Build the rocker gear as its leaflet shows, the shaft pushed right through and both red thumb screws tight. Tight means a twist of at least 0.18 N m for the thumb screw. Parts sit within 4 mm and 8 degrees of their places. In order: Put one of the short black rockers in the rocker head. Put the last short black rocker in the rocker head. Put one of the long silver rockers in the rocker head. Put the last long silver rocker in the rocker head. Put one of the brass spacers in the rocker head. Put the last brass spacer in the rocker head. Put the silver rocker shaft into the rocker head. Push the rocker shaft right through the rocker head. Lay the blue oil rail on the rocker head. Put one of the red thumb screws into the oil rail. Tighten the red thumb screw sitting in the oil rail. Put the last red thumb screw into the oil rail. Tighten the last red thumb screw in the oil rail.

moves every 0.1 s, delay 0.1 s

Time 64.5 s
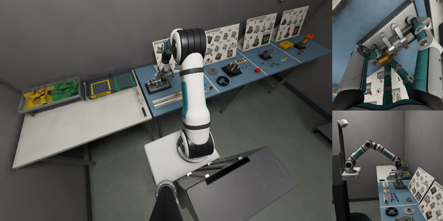C560 R488668431483598509461485591018t500471646i589471645m507509646r494509647l410471645e516554339

Rm493489493
hold
hold
hold
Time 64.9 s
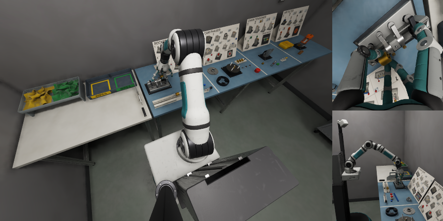C560 R487668432483598509461485591018t500471646i589471645m507509647r494509647l410471645e516554340

hold
R502499500
hold
hold
hold
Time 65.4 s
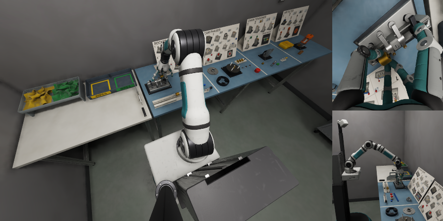C560 R487668432483598509461485591018t500471646i589471645m507509647r494509647l410471645e516554340

R501500499500501500500
R501501499500502500500
R500504498501503499500
R500506498501504499500
R500507499
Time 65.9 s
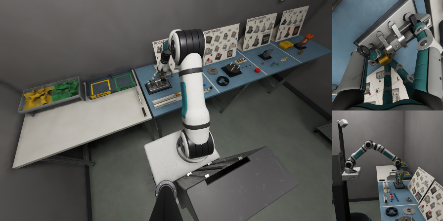C560 R487669432484598510463484592018t500471646i589471645m507509647r494509647l410471645e515554340

R501508499500501499500
R501509499
R500509499
R500508499
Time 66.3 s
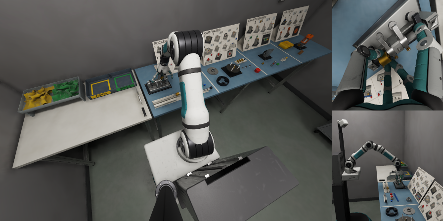C560 R487673432485598511465485593018t500471646i589471645m507509647r494509647l410471645e515556341

R501506499
hold
hold
hold
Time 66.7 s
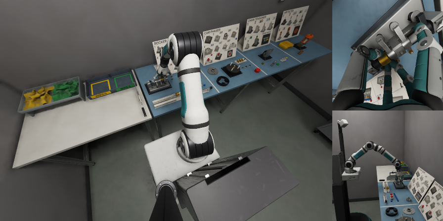C560 R487676432485598511465484593018t500471646i589471645m507509647r495509647l410471645e515557342

Rt500508497m496494497r504493496
Rt500499500m500499500r500499500
Rm500501500r500501500
Rr499501500
Rt500500499m501501499
Ri502499499m501502500r499501500l498500499
